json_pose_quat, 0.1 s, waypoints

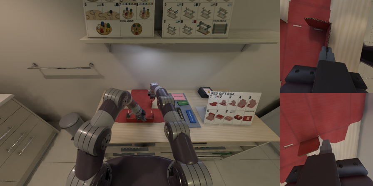R 703 -129 74, 31 0 -95, 95 -2 31, 0. L 453 -43 65, 0 -42 -91, -100 2 -1, 6. Base. Camera 22 -1 797, 72 0 -69, -1 -100 0
{"right": {"position": [0.703, -0.129, 0.074], "rotation": [0.111, 0.706, 0.691, 0.110], "gripper": 0.000}, "left": {"position": [0.453, -0.043, 0.065], "rotation": [0.150, 0.683, -0.698, 0.152], "gripper": 0.006}, "base": [0.000, 0.000, 0.000]}

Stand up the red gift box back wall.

{"right": {"position": [0.702, -0.124, 0.059], "rotation": [0.112, 0.707, 0.690, 0.110]}, "left": {"position": [0.451, -0.043, 0.055], "rotation": [0.156, 0.682, -0.698, 0.151], "gripper": 0.000}, "base": [0.000, 0.000, -0.001]}
